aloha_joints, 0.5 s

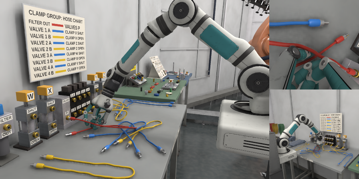R joints 2 42 95 44 36 -23, 697 82 26, 26 41 -88, 95 -27 15, 23, tips 0 -16 147, -20 7 93, 15 21 146, -9 13 147, 12 4 124. Torso joints 670. Base. Camera 159 806 393, 40 -89 -22, -91 -41 1
[0.036, 0.731, 1.653, 0.776, 0.635, -0.402, 0.14, 0.000, -0.016, 0.147, -0.020, 0.007, 0.093, 0.015, 0.021, 0.146, -0.009, 0.013, 0.147, 0.012, 0.004, 0.124, 0.670, 0.000, 0.000, 0.000]

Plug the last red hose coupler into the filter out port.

[0.036, 0.731, 1.653, 0.775, 0.635, -0.400, 0.14, 0.000, -0.015, 0.146, -0.020, 0.007, 0.094, 0.016, 0.021, 0.146, -0.009, 0.013, 0.147, 0.013, 0.004, 0.124, 0.670, 0.000, 0.000, 0.000]
